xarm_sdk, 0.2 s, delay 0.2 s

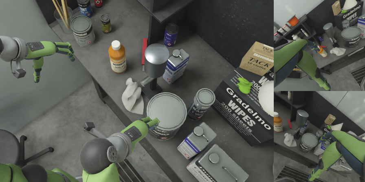R 438 54 424, 0 0 -100, 100 0 0, 118, tips 15 -28 141, 23 110 144, 6 110 144. L 383 414 441, 0 0 -100, -100 0 0, 118, tips 15 27 141, 23 -110 144, 6 -110 144. Camera 344 -68 1182, 25 29 -92, 77 -64 0
right.set_servo_cartesian([437.7, 54.4, 423.9, -180.0, 0.0, 90.0])
right.set_gripper_position(850)
right.move_thumb(15.1, -27.7, 140.8)
right.move_index(23.2, 110.1, 143.8)
right.move_middle(6.2, 110.4, 143.8)
left.set_servo_cartesian([383.3, 414.2, 441.1, 180.0, -0.1, -90.0])
left.set_gripper_position(850)
left.move_thumb(15.1, 27.5, 140.9)
left.move_index(23.2, -110.2, 143.8)
left.move_middle(6.1, -110.3, 143.7)

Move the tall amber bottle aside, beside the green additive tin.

right.set_servo_cartesian([438.1, 54.7, 424.3, -180.0, 0.0, 90.0])
left.set_servo_cartesian([393.7, 419.8, 428.5, 182.1, -3.5, -87.1])
left.set_gripper_position(818)
left.move_thumb(15.1, 23.5, 142.9)
left.move_index(23.2, -105.2, 143.8)
left.move_middle(6.1, -105.3, 143.7)
